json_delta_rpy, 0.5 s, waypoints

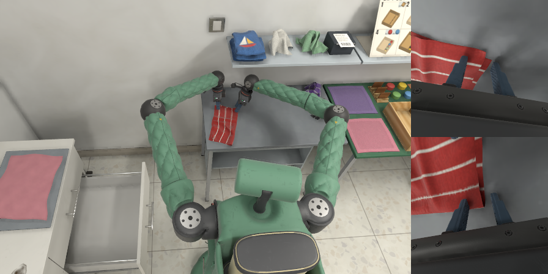R 896 -93 750, -6 31 -95, 97 -20 -13, 40. L 930 17 747, -7 -10 -99, 98 -21 -4, 43. Base. Camera -364 258 2120, 60 -8 -79, -9 -100 3

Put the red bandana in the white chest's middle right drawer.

{"right": {"position": {"x": -0.1, "y": 1.6, "z": -3.7}}, "left": {"position": {"x": -1.0, "y": -0.3, "z": -4.4}}}
